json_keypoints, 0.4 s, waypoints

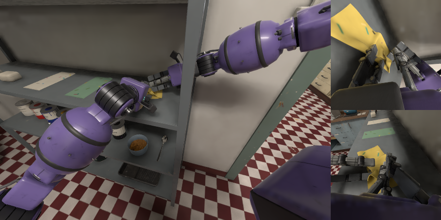R 703 -247 966, 65 62 -44, 54 -78 -31, 0. L 674 -193 960, 73 -55 -41, 12 -49 86, 42. Camera 213 -42 1232, 68 -38 -62, -48 -87 0
{"right": {"points": [625.1, -321.4, 1018.8, 697.5, -239.1, 969.0, 708.3, -254.7, 962.9]}, "left": {"points": [587.1, -126.9, 1009.1, 678.2, -207.8, 986.6, 670.7, -177.7, 933.1]}}

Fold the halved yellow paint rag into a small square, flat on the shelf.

{"right": {"points": [625.3, -321.2, 1013.9, 697.5, -238.6, 964.2, 708.4, -254.3, 958.1]}, "left": {"points": [587.3, -127.1, 1008.8, 678.4, -208.0, 986.3, 670.9, -177.8, 932.6]}}
